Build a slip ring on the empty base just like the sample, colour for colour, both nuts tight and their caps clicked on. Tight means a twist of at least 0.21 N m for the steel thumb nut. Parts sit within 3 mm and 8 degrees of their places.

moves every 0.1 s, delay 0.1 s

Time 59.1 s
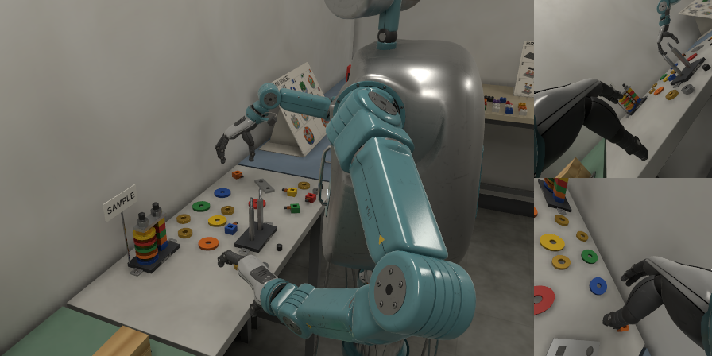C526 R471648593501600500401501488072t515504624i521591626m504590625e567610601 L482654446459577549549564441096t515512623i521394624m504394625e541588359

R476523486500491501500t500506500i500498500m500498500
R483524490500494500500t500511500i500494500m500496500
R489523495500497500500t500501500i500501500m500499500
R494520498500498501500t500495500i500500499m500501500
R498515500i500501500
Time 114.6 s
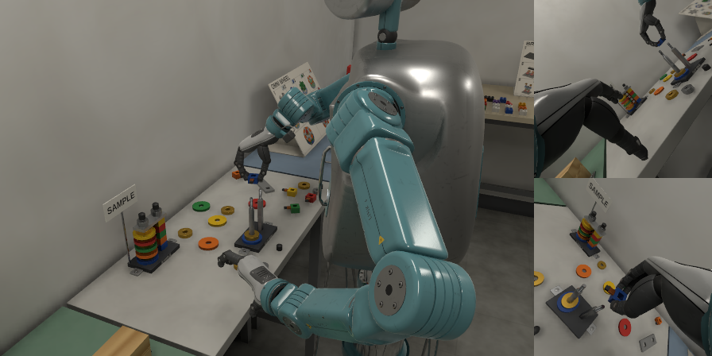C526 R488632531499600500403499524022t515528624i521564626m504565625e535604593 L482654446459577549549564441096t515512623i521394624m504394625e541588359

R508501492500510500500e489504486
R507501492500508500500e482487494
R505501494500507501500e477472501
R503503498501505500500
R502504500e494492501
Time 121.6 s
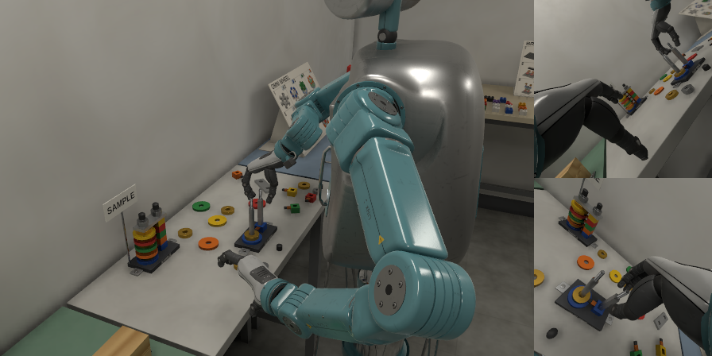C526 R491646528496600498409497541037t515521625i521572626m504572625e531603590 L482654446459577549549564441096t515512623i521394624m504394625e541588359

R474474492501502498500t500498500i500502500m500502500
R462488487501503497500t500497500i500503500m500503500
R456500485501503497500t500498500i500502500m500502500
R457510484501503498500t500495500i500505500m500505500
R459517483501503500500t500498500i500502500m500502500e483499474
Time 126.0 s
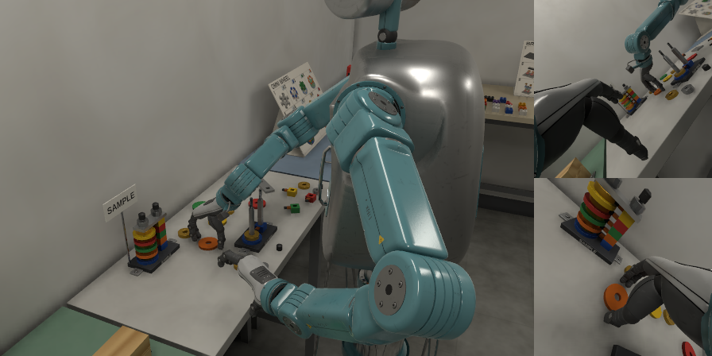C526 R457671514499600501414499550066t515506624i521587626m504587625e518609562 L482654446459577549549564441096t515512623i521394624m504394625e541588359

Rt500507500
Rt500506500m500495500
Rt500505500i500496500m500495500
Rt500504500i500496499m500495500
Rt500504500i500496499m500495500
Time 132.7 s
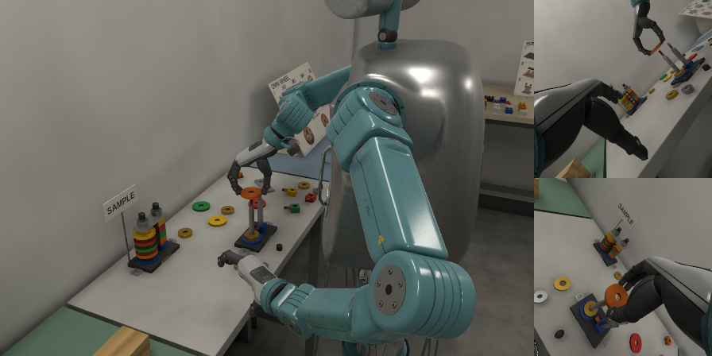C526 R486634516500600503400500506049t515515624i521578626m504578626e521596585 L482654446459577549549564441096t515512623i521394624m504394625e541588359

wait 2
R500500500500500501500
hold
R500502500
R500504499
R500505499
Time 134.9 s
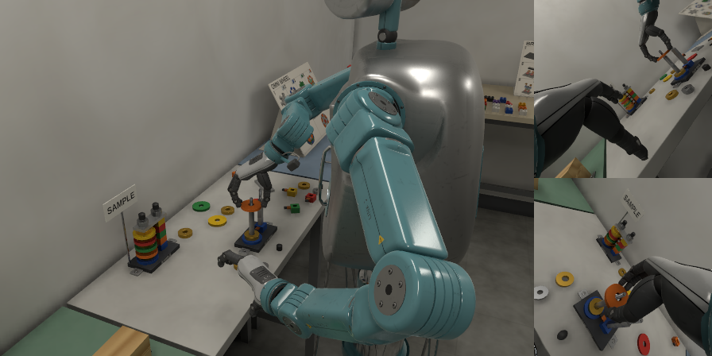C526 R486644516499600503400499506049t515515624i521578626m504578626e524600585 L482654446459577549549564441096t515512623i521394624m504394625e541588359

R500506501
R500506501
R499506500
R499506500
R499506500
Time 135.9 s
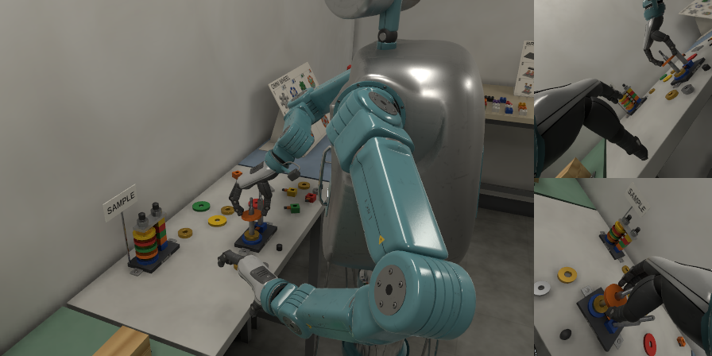C526 R486650516498600503400498506045t515516625i521576626m504575626e526603585 L482654446459577549549564441096t515512623i521394624m504394625e541588359

R499505500m500499499
R500505500
R500506500
R500506500
R500506500
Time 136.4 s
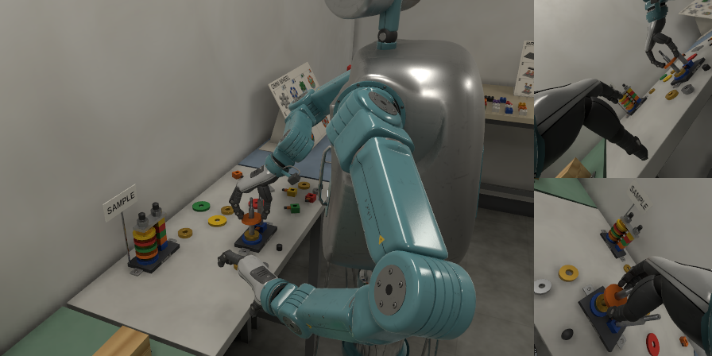C526 R486652516498600503400498506044t515516625i521575626m504575625e527604585 L482654446459577549549564441096t515512623i521394624m504394625e541588359

R499506500e499499499
R499506500
R499506500
R500505500
hold
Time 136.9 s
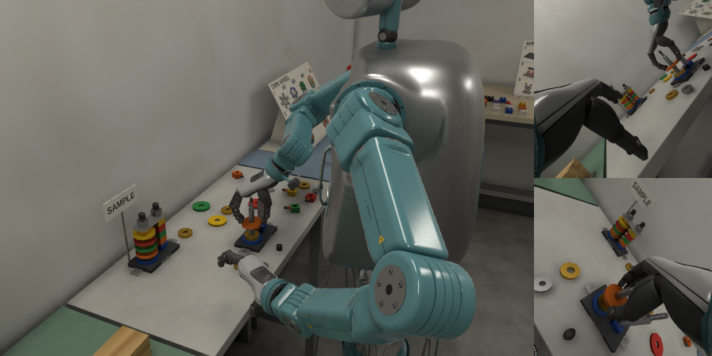C526 R486656516498600503400498506044t515516625i521575626m504575625e527604585 L482654446459577549549564441096t515512623i521394624m504394625e541588359

hold
hold
Rt500503499m500501500
Rt500499500i500504500m500505501
Rt500494500i500509500m500509501
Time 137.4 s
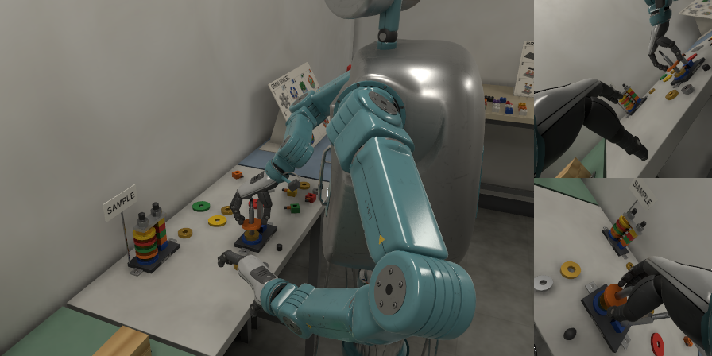C526 R487656516498600503400498506044t515516625i521575626m504574625e527605585 L482654446459577549549564441096t515512623i521394624m504394625e541588359

Rt500492500i500509500m500510500
hold
hold
hold
hold
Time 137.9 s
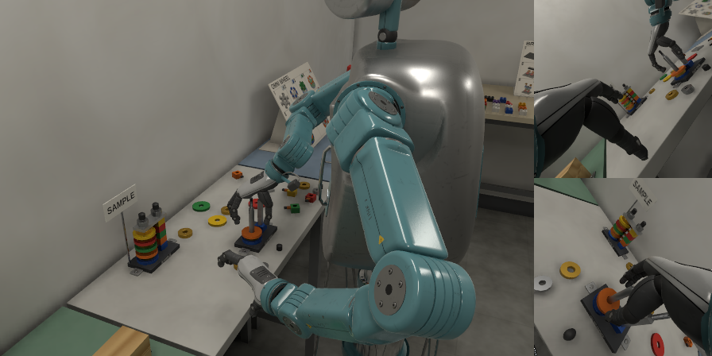C526 R486656516498600503400498506062t515508624i521585626m504586625e527605585 L482654446459577549549564441096t515512623i521394624m504394625e541588359

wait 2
R500495500
R500489500
R500481500
R500474500
R500467500e489486501
R498462500
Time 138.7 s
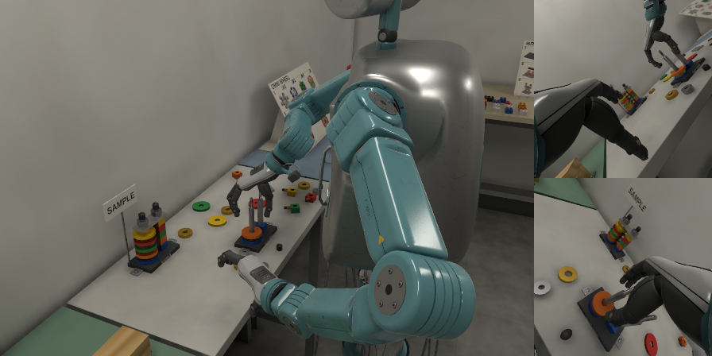C526 R486649516498600503400498506062t515508624i521585626m504586625e526602585 L482654446459577549549564441096t515512623i521394624m504394625e541588359

R490463504
R480470508500500499500t500501500m500499500
R468484512499500498500
R459496513t500502500i500499500m500498500e498487506
R456505514498500499500t501505500i500498500m500499500
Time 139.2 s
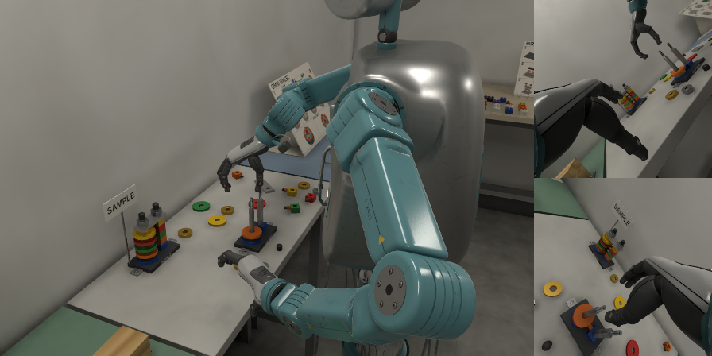C526 R479633518499600502400499506061t515509624i521585626m504585625e521594587 L482654446459577549549564441096t515512623i521394624m504394625e541588359

R457509513t500502500m500498500
R459515511t500503500
R460519508t500503500i500498500m500498500
R461523506t500501500i500499500m501500500e493503489
R463526506500500502500t500503500i500497500m500499500
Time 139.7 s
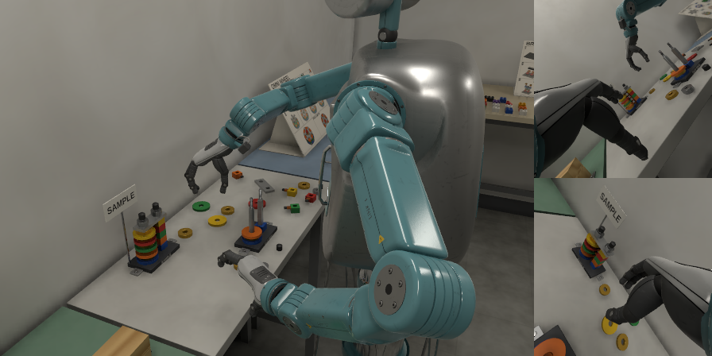C526 R457639524501600500400501506055t515513624i521583626m504583625e519592586 L482654446459577549549564441096t515512623i521394624m504394625e541588359

R468530505t500499500i500499500m500498500
R474533503i500499500
R482533502t500499500
R489533502
R496529501e501510492
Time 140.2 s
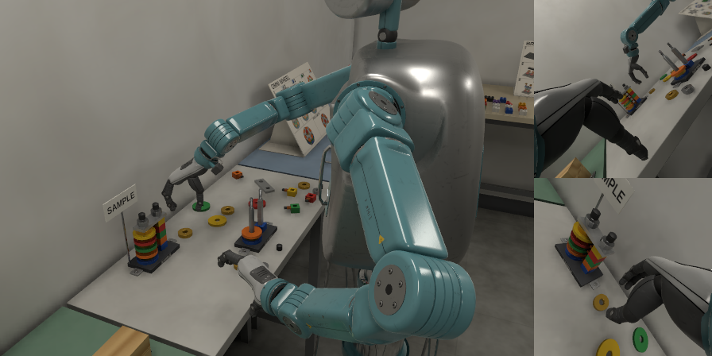C526 R441654527500600500400500506053t515513624i521581626m504581625e516596578 L482654446459577549549564441096t515512623i521394624m504394625e541588359

R499524500
R500517500
R501512500
R501506501
hold
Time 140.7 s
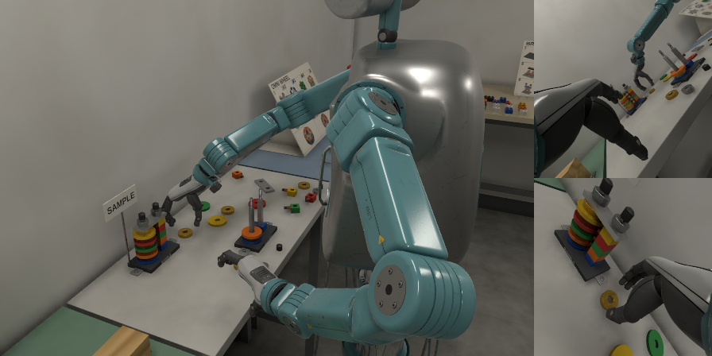C526 R440665527500600500400500506053t515513624i521581626m504581625e517601574 L482654446459577549549564441096t515512623i521394624m504394625e541588359

R500501500
hold
hold
hold
R500502499
R499504498
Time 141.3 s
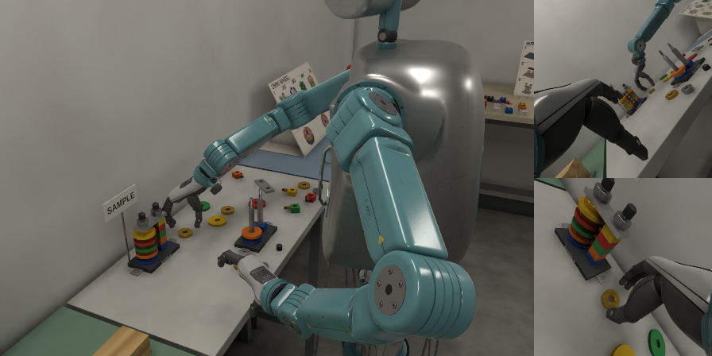C526 R440666527499600500400499506053t515513624i521581626m504581625e517601574 L482654446459577549549564441096t515512623i521394624m504394625e541588359

R499506498
R499506498500501500500
R500506498
R500506499
R500506500
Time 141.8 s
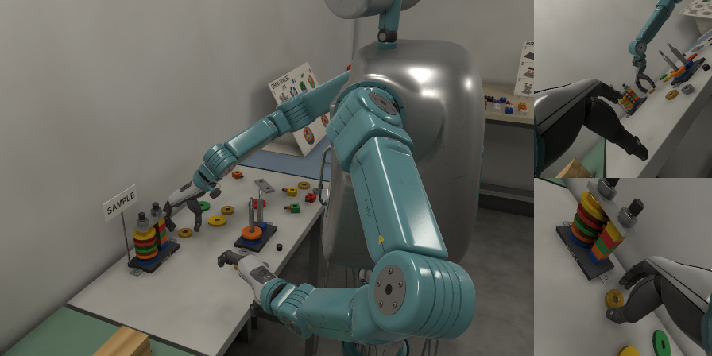C526 R440668526500600500400500507053t515513624i521581626m504581625e517602572 L482654446459577549549564441096t515512623i521394624m504394625e541588359

R500506500
R500505500
R500503500
R500502500
hold
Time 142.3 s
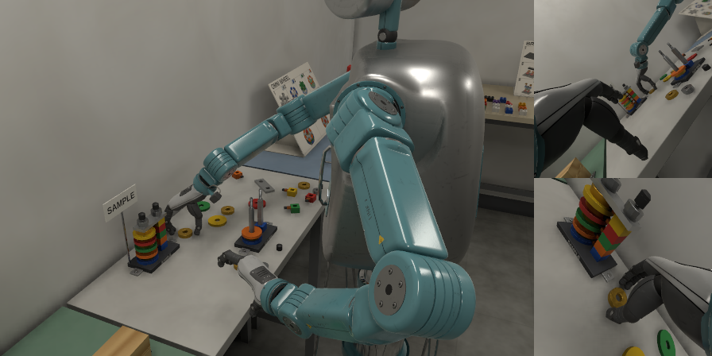C526 R440671526499600500400499507053t515513624i521581626m504581625e518603571 L482654446459577549549564441096t515512623i521394624m504394625e541588359

hold
R500501499
hold
R500500500
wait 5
Rt500501500i500499500m500499500
Rt500505500i500495500m500495500
hold
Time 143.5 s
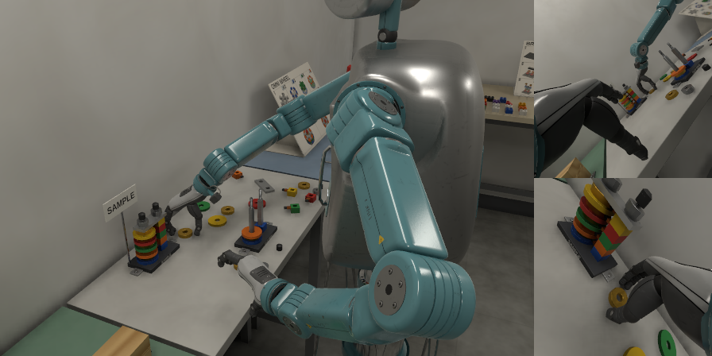C526 R440671526500600500400499507052t515513624i521580626m504580625e518604571 L482654446459577549549564441096t515512623i521394624m504394625e541588359

Rt500505500i500495500m500495500
Rt500504500i501494500m500495500
Rt500504500i501494500m500495500
Rt500504500i500494500m500495500
Rt500504500i500494500m500495500
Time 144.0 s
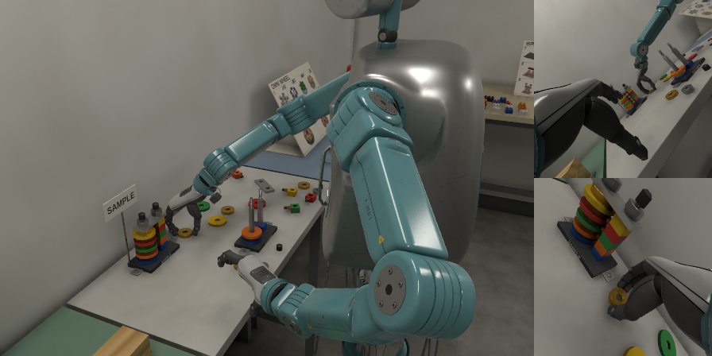C526 R440671526500600500400500507038t515519625i521572626m504572625e518604571 L482654446459577549549564441096t515512623i521394624m504394625e541588359

Rt500501500i500494500m500498500
Rt500504499i500498499m500500499
Rt500508498i500496498m500499499
Rt501510498
Ri499495499m500498500
Rm500497500
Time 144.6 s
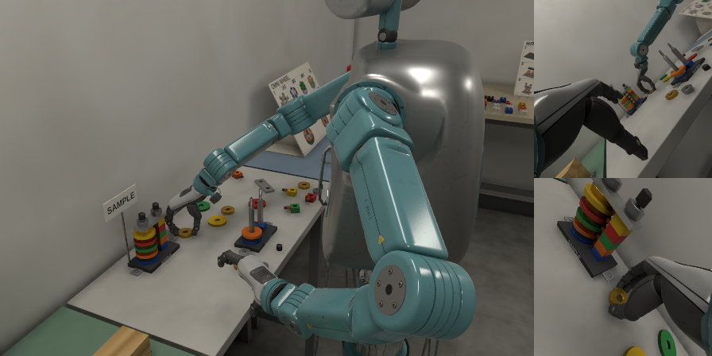C526 R440671526500600500400500507033t515521624i522568625m504570625e518604571 L482654446459577549549564441096t515512623i521394624m504394625e541588359

hold
Ri500494499
hold
hold
R500497500
R501493500
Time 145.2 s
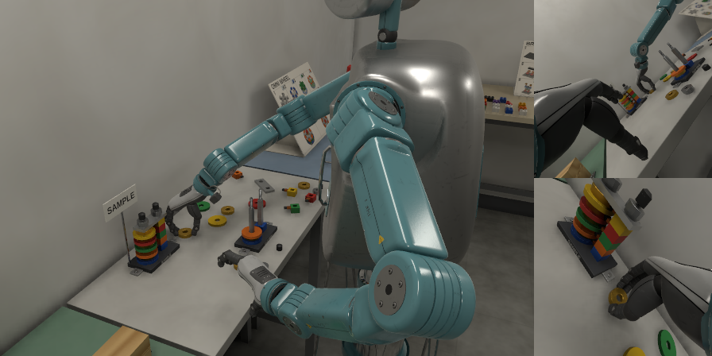C526 R440671526499600500400499507033t515521624i521568626m504570625e518604571 L482654446459577549549564441096t515512623i521394624m504394625e541588359

R502488500
R503485499
R504481499
R506477498
R509473498
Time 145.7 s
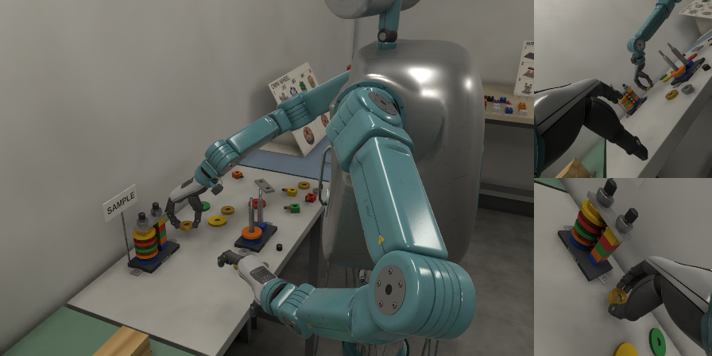C526 R441664525499600500400499507033t515521624i521568626m504570625e518602574 L482654446459577549549564441096t515512623i521394624m504394625e541588359

R512472498500499500500
R518470497e502488515
R523469497
R527472495500499499500
R529475494
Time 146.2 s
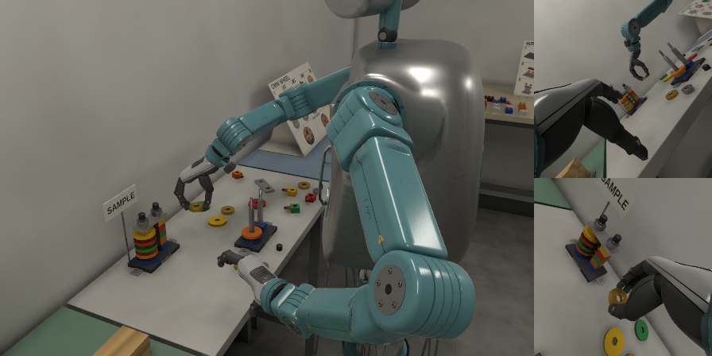C526 R449650524499600500400499506033t515521624i521568626m504570625e519597581 L482654446459577549549564441096t515512623i521394624m504394625e541588359

R529474493500499499500
R529473494500498499500
R529477494e502492509
R528482494500499500500
R529487493
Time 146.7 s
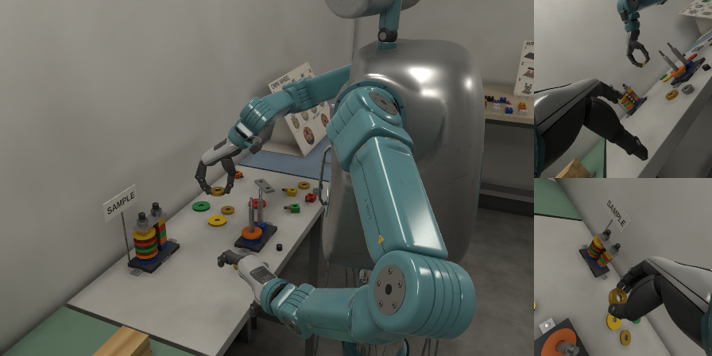C526 R466636521499600500400499503033t515521624i521568626m504570625e521594587 L482654446459577549549564441096t515512623i521394624m504394625e541588359

R529491492
R527496493
R524500493t500507499m500497499
R521502494e501503499
R518503495
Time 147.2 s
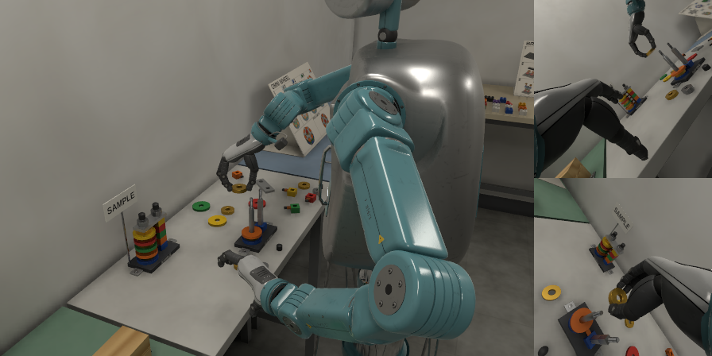C526 R480633517499600500400499503033t515521624i521568626m504570625e523595587 L482654446459577549549564441096t515512623i521394624m504394625e541588359

R514502497
R511503497
R507503497
R504503498
hold
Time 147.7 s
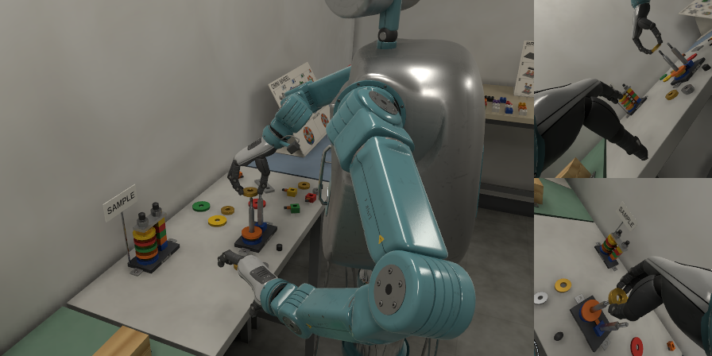C526 R485634516499600500400499503033t515521624i521568626m504570625e523597587 L482654446459577549549564441096t515512623i521394624m504394625e541588359

hold
R500500500
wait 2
R500501499
R500501498502500500500
R501502498503500500500
R500503497503500500500
R500504498502500500500
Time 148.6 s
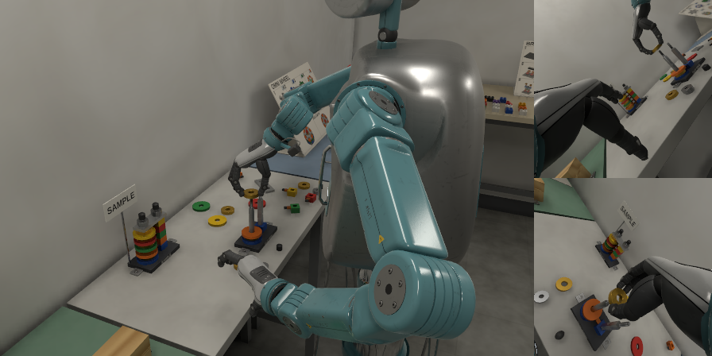C526 R486635515499600502400499503033t515521624i521568626m504570625e522598585 L482654446459577549549564441096t515512623i521394624m504394625e541588359

R500504499
R501504500
R500504500
R500505500
R500506500
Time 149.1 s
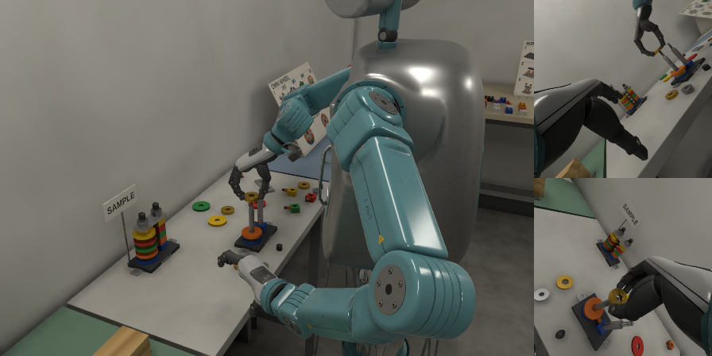C526 R486637515499600504400499503033t515521624i521568626m504570625e522599584 L482654446459577549549564441096t515512623i521394624m504394625e541588359

R500506500
R500505500
R500506500
R500506500
R500506500
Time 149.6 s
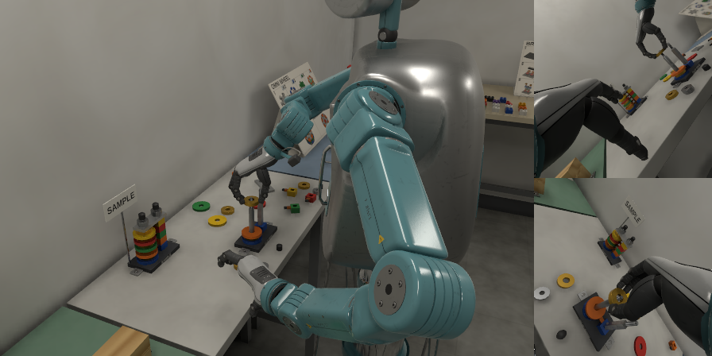C526 R486641515499600504400499503033t515521624i521568626m504570625e523600584 L482654446459577549549564441096t515512623i521394624m504394625e541588359

R501505500
R501505500
R500506500e499500501
R500506500
R500505500
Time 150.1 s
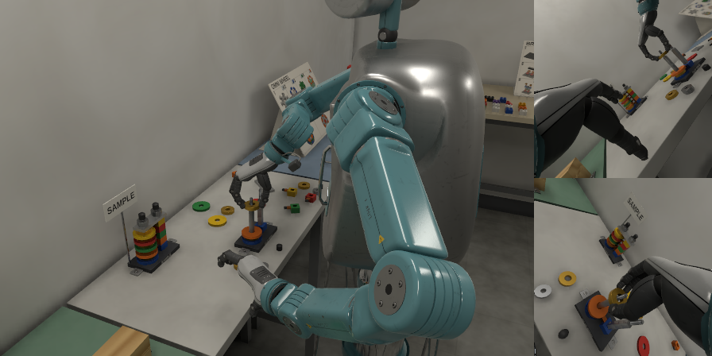C526 R486643515499600504400499503033t515521624i521568626m504570625e524601584 L482654446459577549549564441096t515512623i521394624m504394625e541588359

R501504500
R501505500
R500506500
R500507500
R500506500
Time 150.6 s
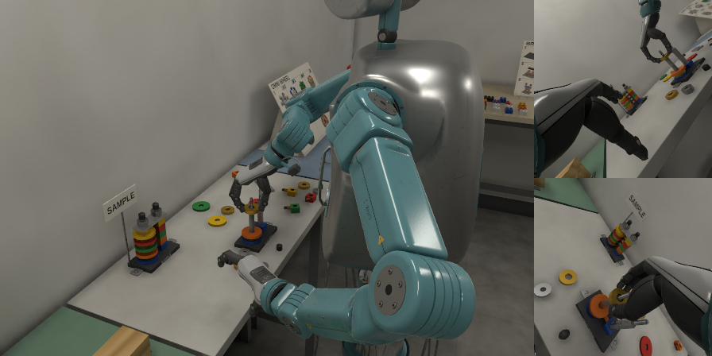C526 R486646515499600504400499503033t515521624i521568626m504570625e525602584 L482654446459577549549564441096t515512623i521394624m504394625e541588359

R500505500
R500505500
R500505499
R501505499
R501505499
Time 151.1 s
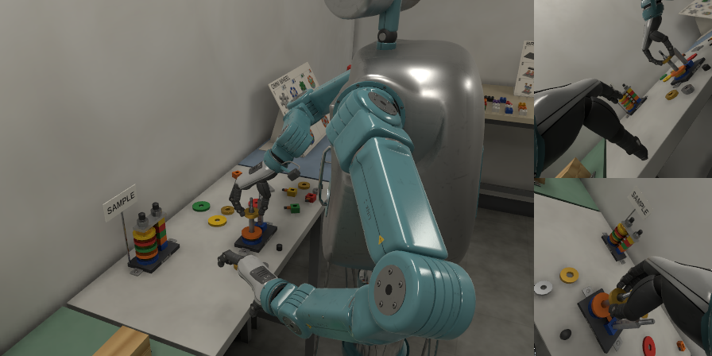C526 R486649515499600504400499503033t515521624i521568626m504570625e526603584 L482654446459577549549564441096t515512623i521394624m504394625e541588359

R501506500
R501506500m501496498
R501506500
R501506500
R501506500
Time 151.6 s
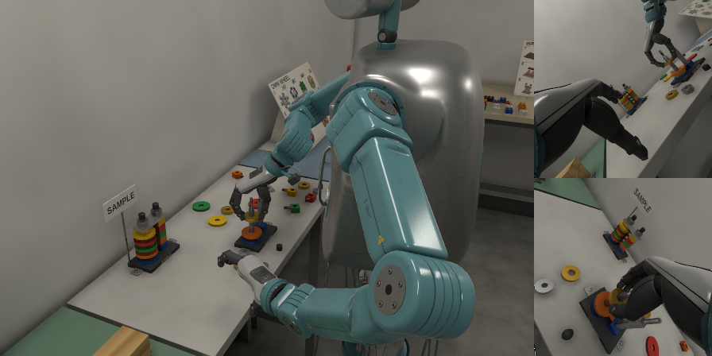C526 R486652515499600504400499503033t514521624i521568626m504570625e527604584 L482654446459577549549564441096t515512623i521394624m504394625e541588359

R501506500
R502506500
R502506500
R501505500
hold
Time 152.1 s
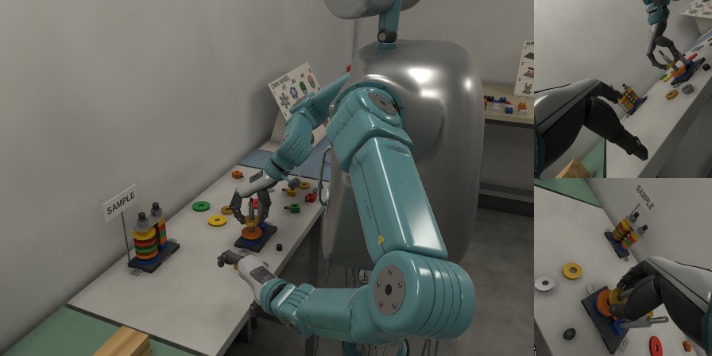C526 R486655515499600504400499503033t514522624i521568626m505571625e528606584 L482654446459577549549564441096t515512623i521394624m504394625e541588359

Rt502507499
hold
hold
Rt501503500i500497500m500498500
Rt499500500i500499500m500500501
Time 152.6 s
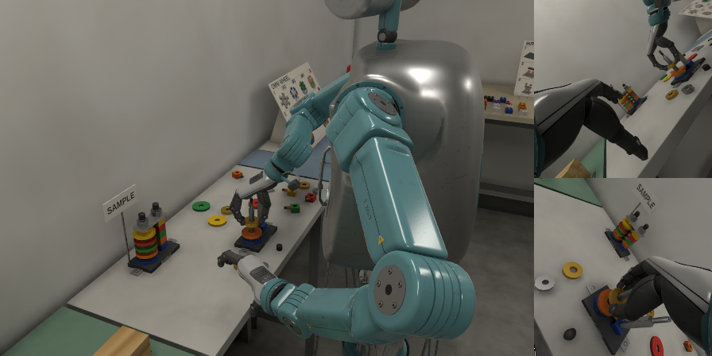C526 R486656515499600504400499503033t515522624i521568626m505570625e528606584 L482654446459577549549564441096t515512623i521394624m504394625e541588359

R501501500t500499500i500501500m500501500
Rt500498500i500501500m500501500
Rt500498500i500502500m500502499
Rt500497500i500503500m500503500
Rt500495500i500509499m500506500
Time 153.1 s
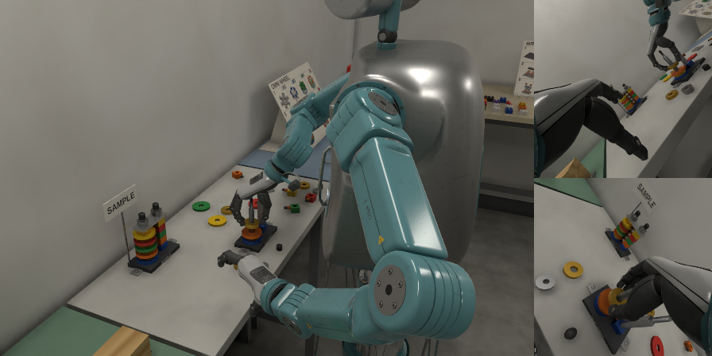C526 R486656515499600504400499503037t514520624i522571626m505573625e528606584 L482654446459577549549564441096t515512623i521394624m504394625e541588359

Ri499507499m500504500
Rt501498500
Rm500501500
hold
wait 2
R500494499
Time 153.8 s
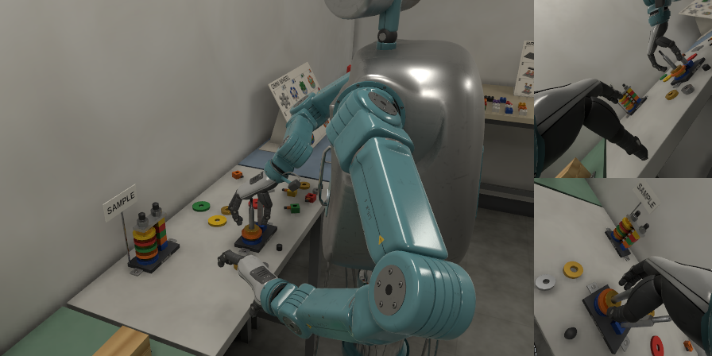C526 R486656515499600504400499503048t515516624i521578625m504578625e528606584 L482654446459577549549564441096t515512623i521394624m504394625e541588359

R500488499e495493500
R499480500
R499473501
R500465501
R500460502e488483503
